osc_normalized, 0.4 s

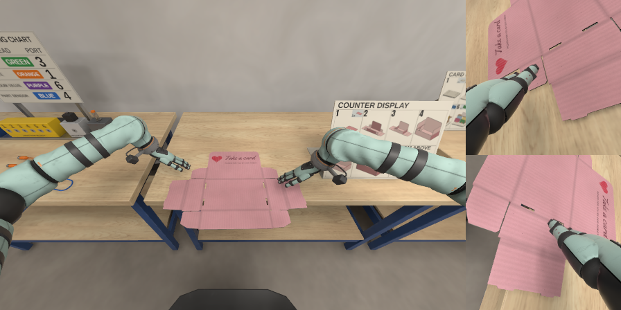R 448 -246 922, -16 -33 -93, 44 82 -36, 25, tips 46 87 63, 23 121 82, 4 129 86. L 518 255 918, -15 27 -95, -40 86 31, 24, tips 46 -87 63, 23 -121 81, 4 -128 86. Base. Head 0 37. Camera 145 0 1374, 71 0 -70, 0 -100 0

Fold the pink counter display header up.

[-0.429, 0.339, -0.128, 0.240, -0.117, 0.005, 0.39, 0.000, 0.000, 0.000, 0.000, 0.000, 0.000, 0.000, 0.000, 0.000, 0.357, -0.052, -0.164, -0.394, -0.156, -0.144, 0.40, 0.000, 0.000, 0.000, 0.000, 0.000, 0.000, 0.000, 0.000, 0.000, 0.000, 0.000, 0.000, 0.000, 0.000]
